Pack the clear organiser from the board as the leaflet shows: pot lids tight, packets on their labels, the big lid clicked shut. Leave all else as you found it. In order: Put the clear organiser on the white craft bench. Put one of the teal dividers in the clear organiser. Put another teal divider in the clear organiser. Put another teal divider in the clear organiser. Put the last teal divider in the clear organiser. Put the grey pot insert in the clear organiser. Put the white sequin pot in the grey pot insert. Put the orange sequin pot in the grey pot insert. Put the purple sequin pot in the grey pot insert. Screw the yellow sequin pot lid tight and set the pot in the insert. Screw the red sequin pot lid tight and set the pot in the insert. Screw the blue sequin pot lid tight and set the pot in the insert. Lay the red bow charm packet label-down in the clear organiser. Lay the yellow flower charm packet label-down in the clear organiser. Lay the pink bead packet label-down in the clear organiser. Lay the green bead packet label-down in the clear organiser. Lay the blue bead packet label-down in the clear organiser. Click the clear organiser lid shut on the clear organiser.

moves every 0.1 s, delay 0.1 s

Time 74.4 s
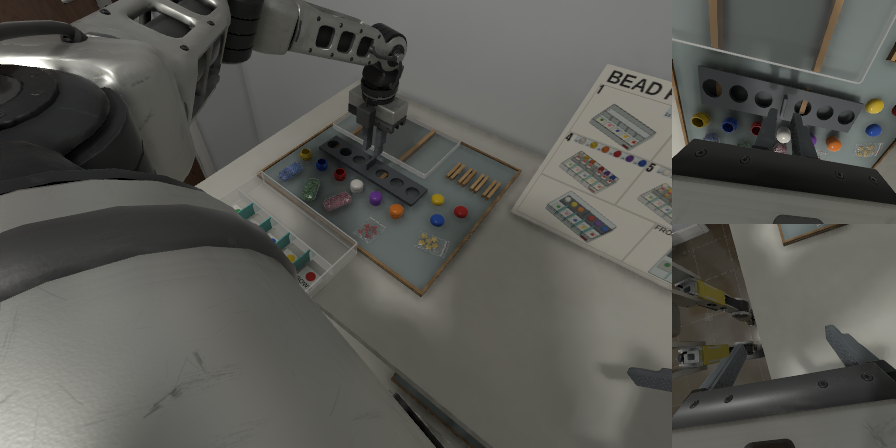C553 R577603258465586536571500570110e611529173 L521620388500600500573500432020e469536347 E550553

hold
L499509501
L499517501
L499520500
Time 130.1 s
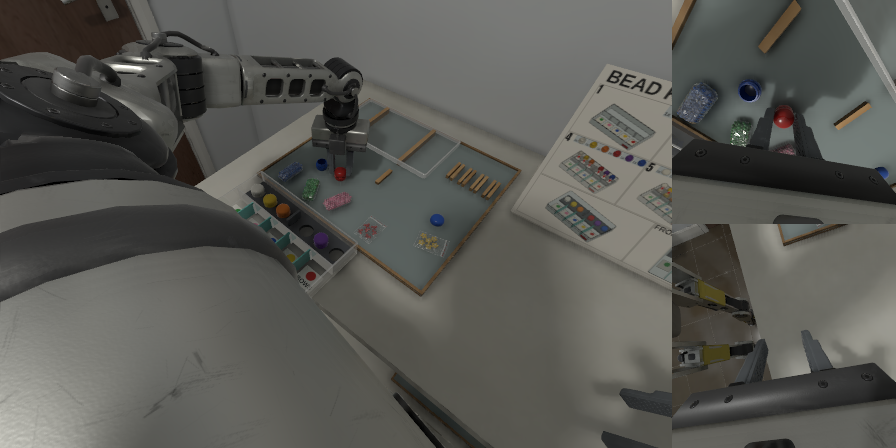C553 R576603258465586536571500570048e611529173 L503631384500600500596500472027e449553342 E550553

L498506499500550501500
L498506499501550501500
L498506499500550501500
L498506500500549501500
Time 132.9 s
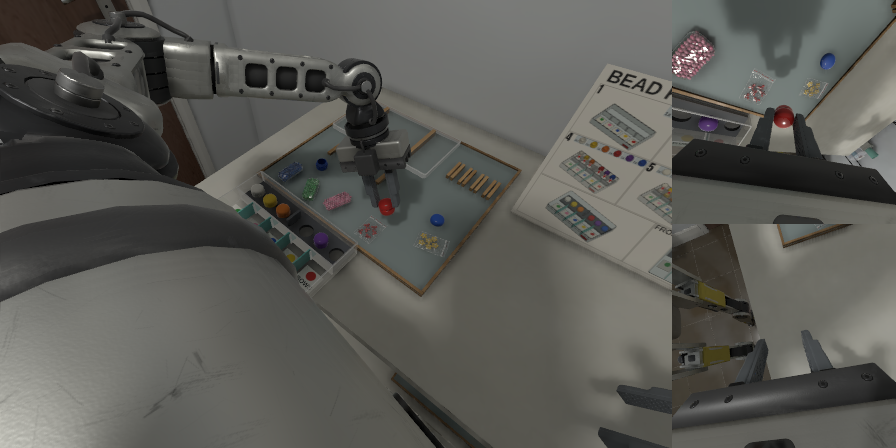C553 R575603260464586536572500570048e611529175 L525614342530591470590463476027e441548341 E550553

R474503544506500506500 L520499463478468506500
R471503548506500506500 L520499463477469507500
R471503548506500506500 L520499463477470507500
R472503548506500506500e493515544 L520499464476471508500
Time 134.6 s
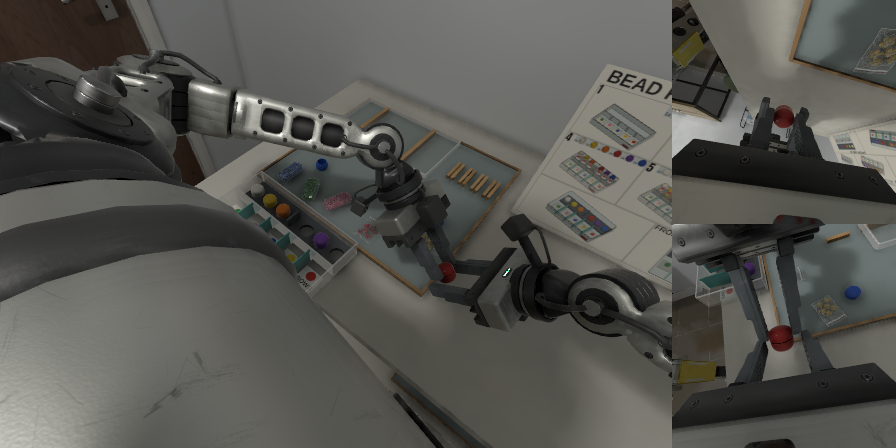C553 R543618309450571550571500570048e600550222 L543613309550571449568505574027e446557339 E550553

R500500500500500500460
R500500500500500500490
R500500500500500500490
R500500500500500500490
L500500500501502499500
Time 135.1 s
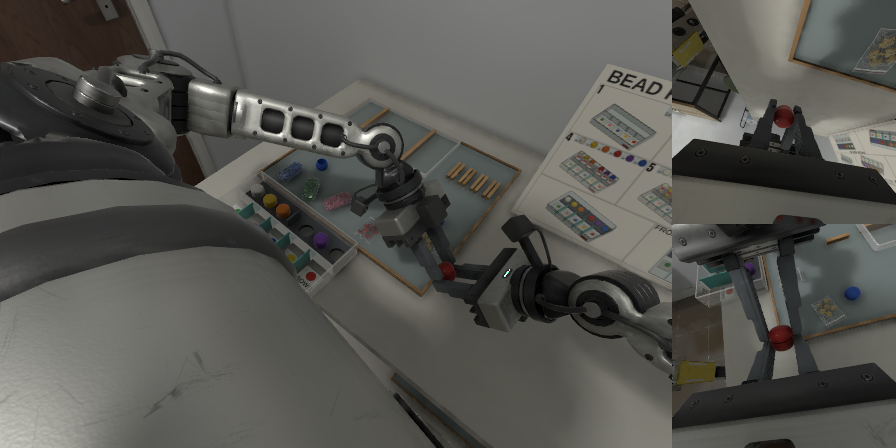C553 R543618309450570550571500570027e601550222 L543613309550571450568505574027e446557339 E550553

L500500500508511493500
L500500500515521485500
L500500500521529479500
L500500500525535475500
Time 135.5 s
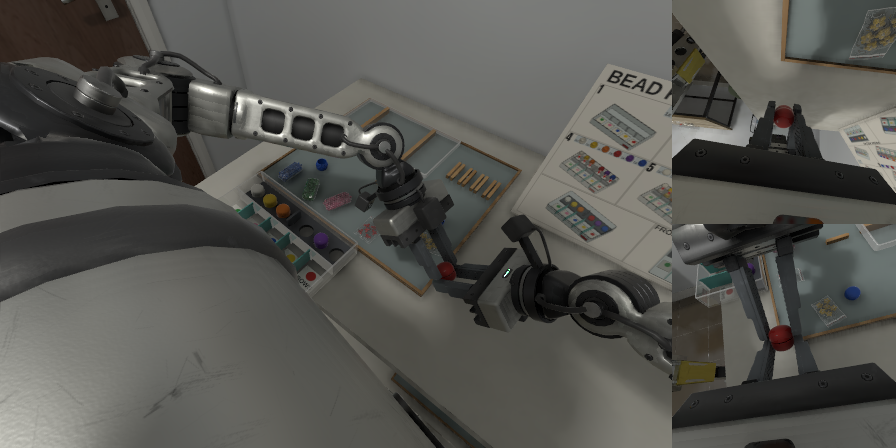C553 R543618309450570550571500570027e600550222 L543613309550571450578489562027e445557339 E550553

L500500500527537474500
L499500500527538473500
L499501500527538473500
L499501500527538473500
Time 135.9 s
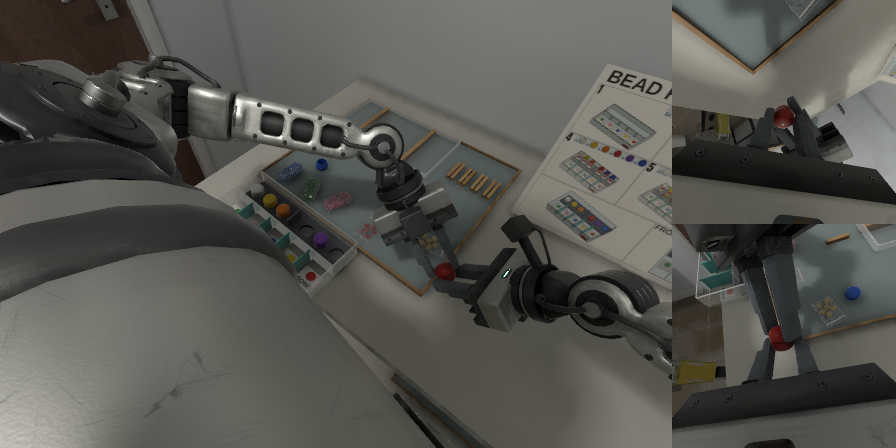C553 R543618309450570550571500570027e600550222 L543613309550570450582443503027e445558338 E550553

L499500500528538474500e500498501
L499500500528538474500
L499500500527538473500
L499501500527538473500
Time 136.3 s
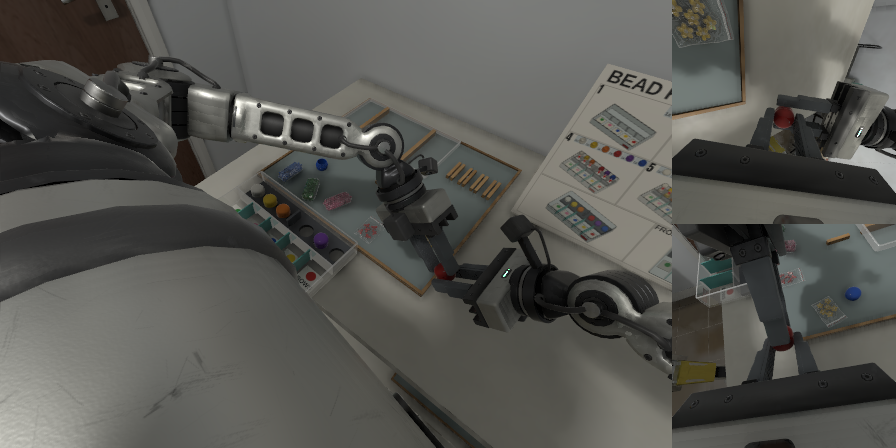C553 R543618309450570551571500571027e600550222 L543613309550571450538430440027e445558338 E550553

L499501500528538474500
L499501500528538474500
L499501501527538473500
L499501501527538473500
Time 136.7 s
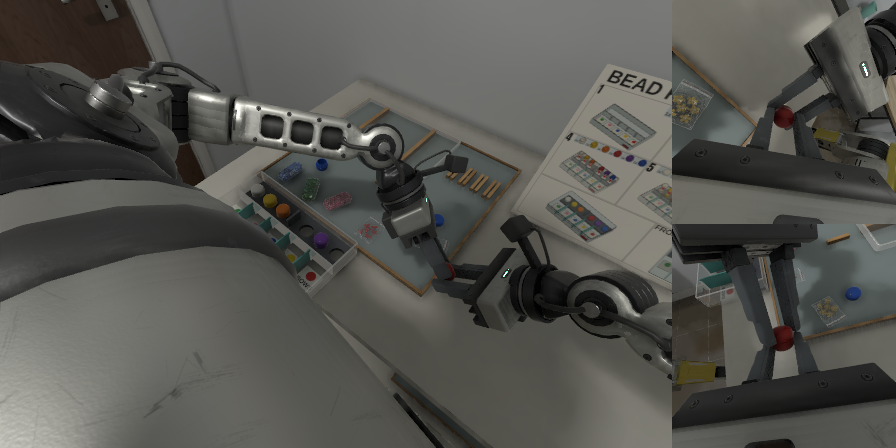C553 R543618309450570550571500571027e600550222 L543613309550570450470459414027e445560338 E550553

L499501501528538474500
L499500501528538473500
L499500500528539473500
L499500500529540472500
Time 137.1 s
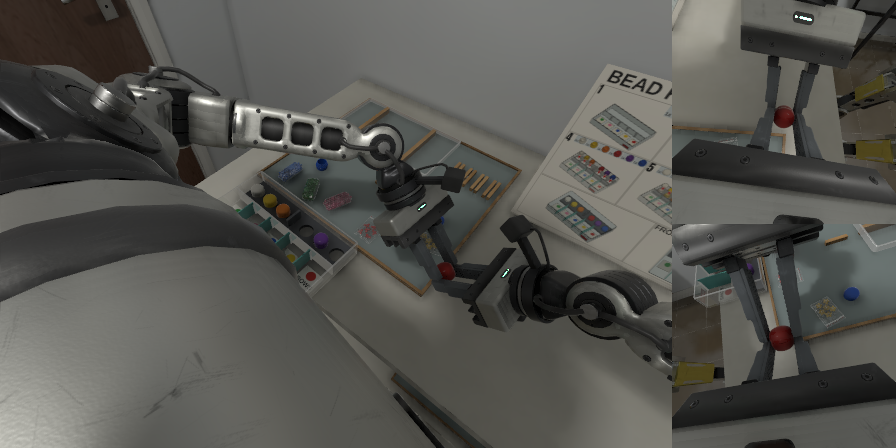C553 R543618309451570552572499570027e600549222 L543613309550570449421512439027e445561337 E550553

R500500499498499501490 L499500500529540472500
R500500499499500501490 L500500500528539472500
R500501499499500500490 L500500499527539473500
L500500500527538473500
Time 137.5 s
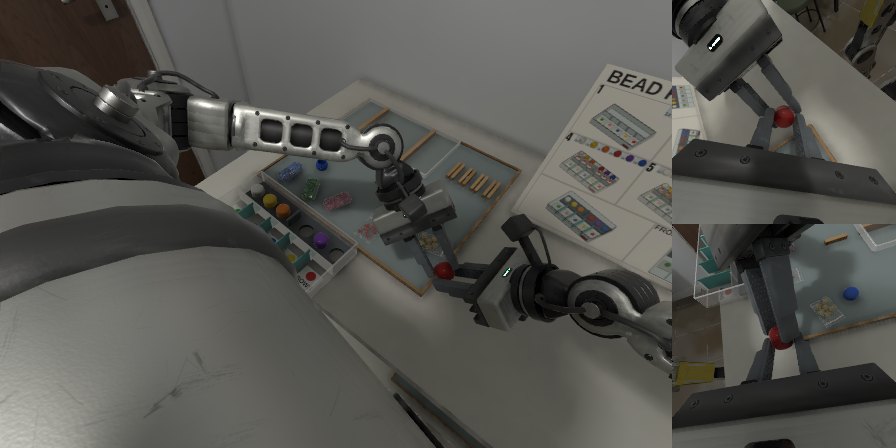C553 R544618309451571551572499570028e601549222 L543613309550571450419559503027e444562336 E550553

R499500499499499501500 L499500500524533476500
L499499500520527481500
L500499500512517488500
hold
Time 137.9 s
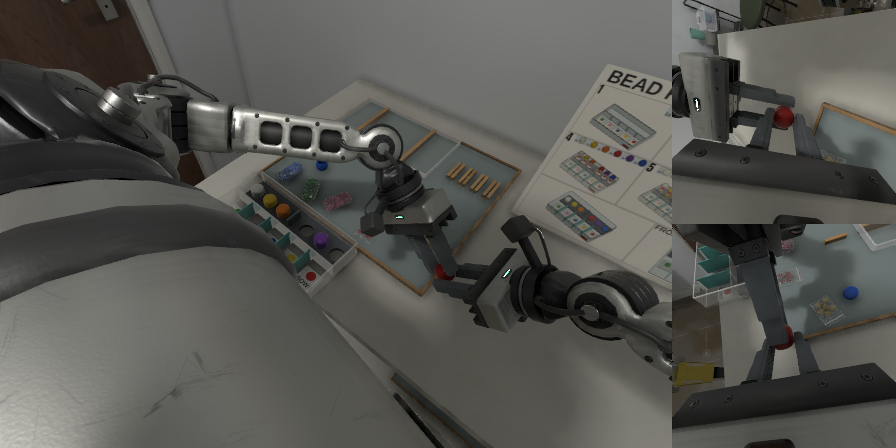C553 R544618309451571551572499570028e601549222 L543613309550571450457570557027e444563336 E550553

hold
hold
hold
L500500500501501499500
hold
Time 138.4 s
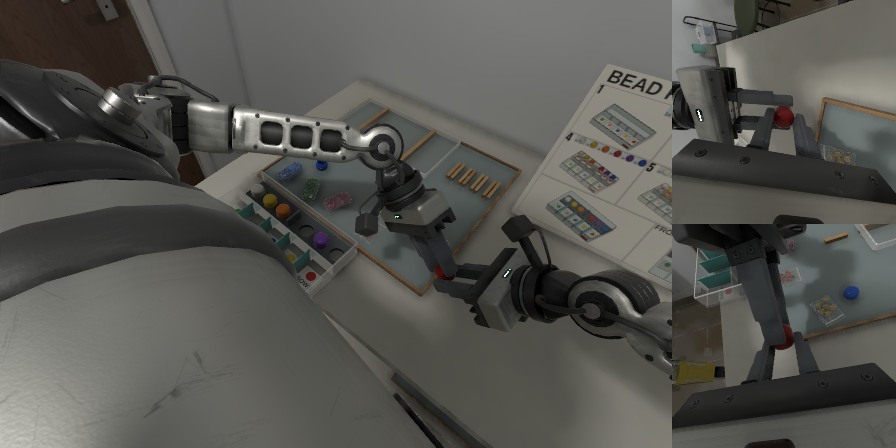C553 R544618309451571551572500570028e601549222 L543613309550570449463570561027e444563336 E550553

hold
R499500499500500500520
hold
hold
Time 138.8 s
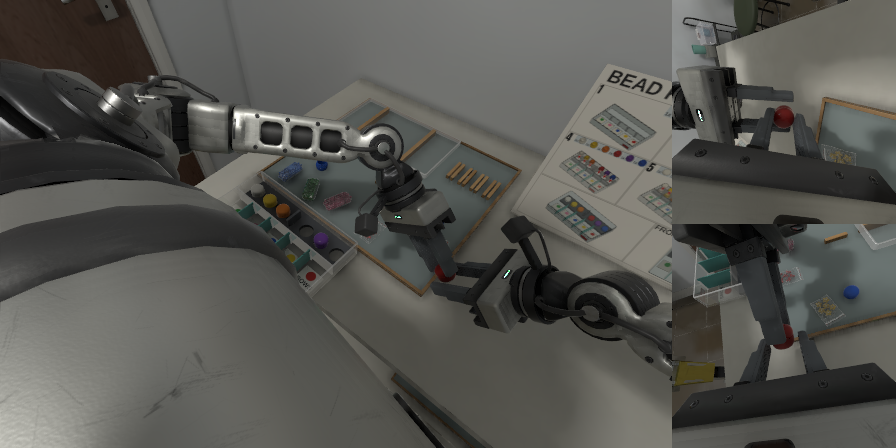C553 R543618308451571551572499570048e601549222 L543613309550570449464570562027e444563336 E550553

hold
R503496497
R508488492
R514482485499499500500 L494498504500498503500
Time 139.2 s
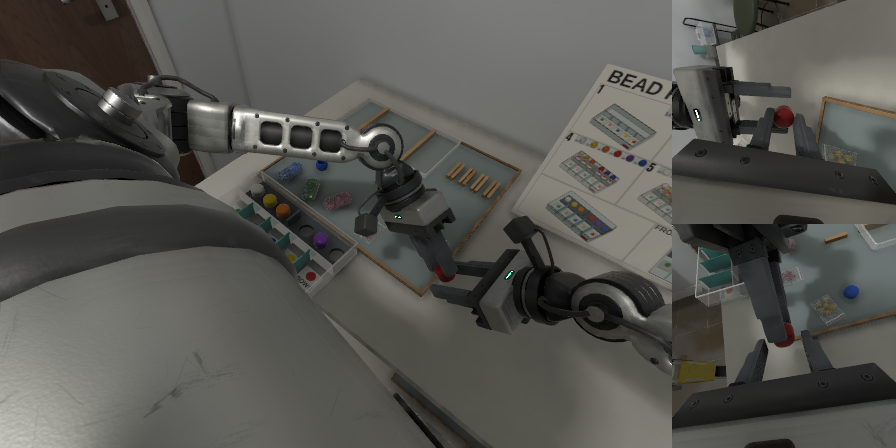C553 R544617307451571551572500570048e601549221 L543613309550570449464570562027e444563336 E550553

R519481477498499499500 L485495511499494507500
R522483469498500498500 L473497518499487514500
R525488463496500496500 L460503524498478523500
R526492458495500495500e513478465 L453506527498472528500
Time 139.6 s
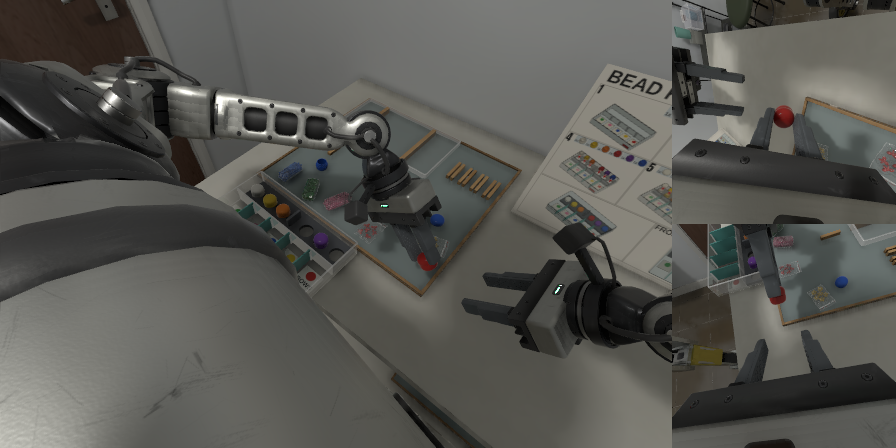C553 R553609296452573549571500570048e607542211 L534612315545577456445563554027e440558337 E550553

R526494456495500495500e510481463 L451507528500470528500
R527494456495500495500e508482459 L451507529502469526500
R527494456494500495500 L452507529503467524500
R526494456494500495500 L452507528505466522500
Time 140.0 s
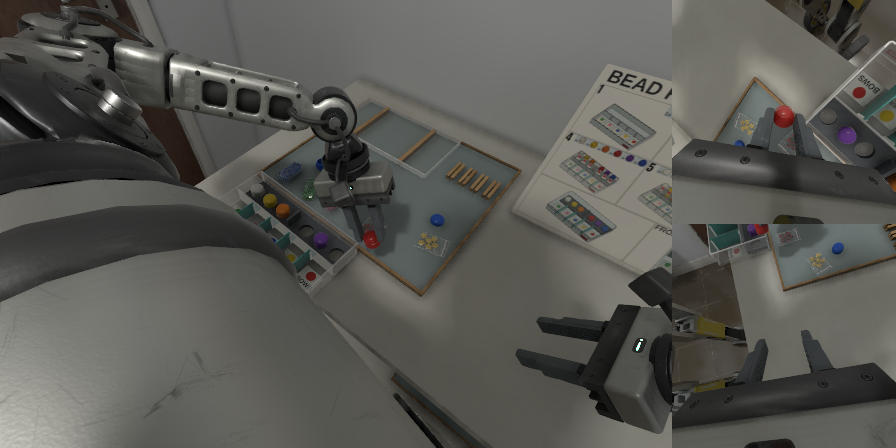C553 R564606277459580543572499570048e612534195 L513615328527593474408533520027e430545336 E550553

R526495457494499495500 L453507528506466520500
R523496463495499496500 L455508527508467518500
R517496472496500497500 L457511526509468516500
R510498483497500498500 L466515520508475511500
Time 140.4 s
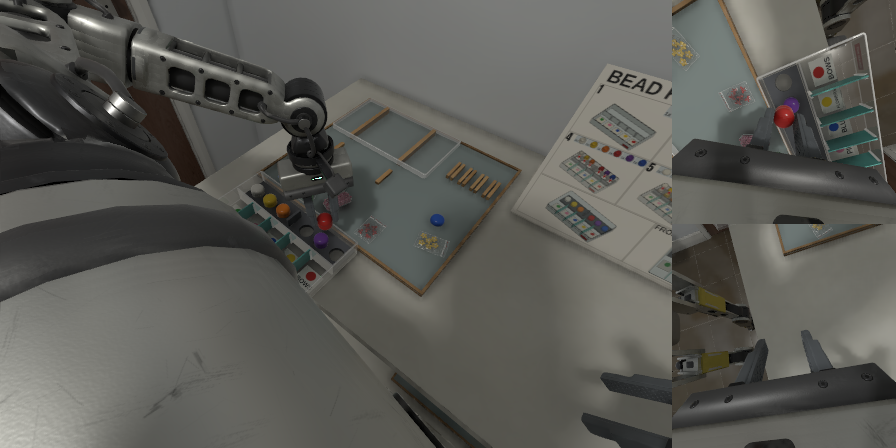C553 R574603261464585537571500570048e611529177 L493619340508599493404506473027e424535334 E550553

L481518511505486506500
R501501499 L493516504502494503500
L499508501
hold
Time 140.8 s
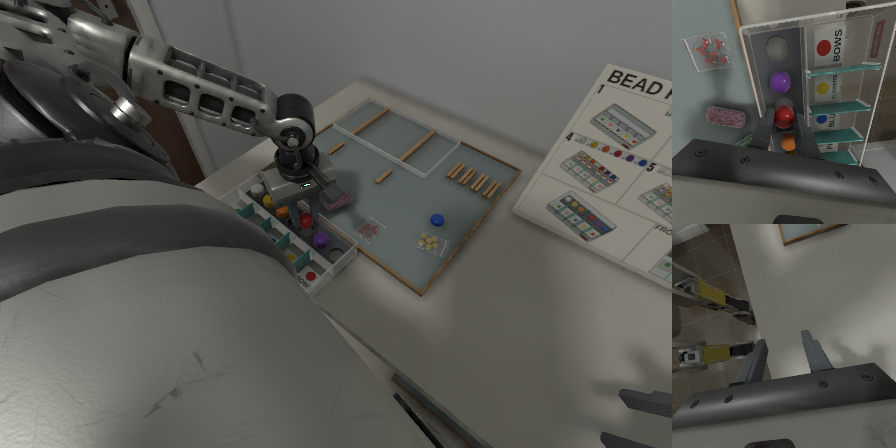C553 R576603258465587536571500570048e611528173 L486625344500600500411500455027e423534334 E550553

hold
L500500500
hold
hold
R501499501
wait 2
